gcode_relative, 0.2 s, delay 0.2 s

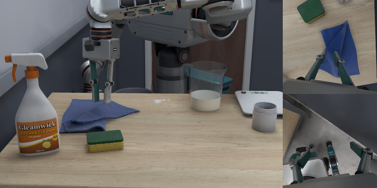R 330 -218 636, 0 0 -100, 0 -100 0, 144. L 625 291 979, 9 6 -99, 35 -94 -2, 30. Camera 1301 1269 1394, -61 -72 -33, -76 65 -1

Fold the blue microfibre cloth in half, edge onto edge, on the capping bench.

T2 G91 G1 X-26.8 Y-1.6 Z-14.5 A-0.9 B1.2 C-6.5 S30.4
